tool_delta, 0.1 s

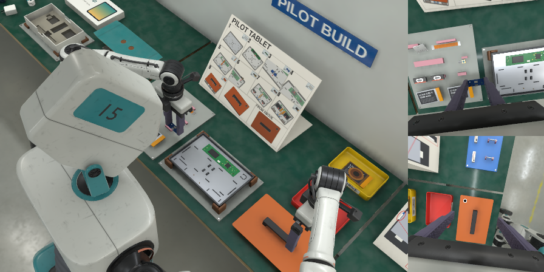R 311 1147 540, 0 100 0, -73 0 -69, 128. L -67 1236 959, 0 100 1, 69 0 -72, 47. Base. Camera 1313, 2 80 60, 100 -3 0

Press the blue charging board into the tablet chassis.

R500500500500500500500 L479555498500500500490 B500500500
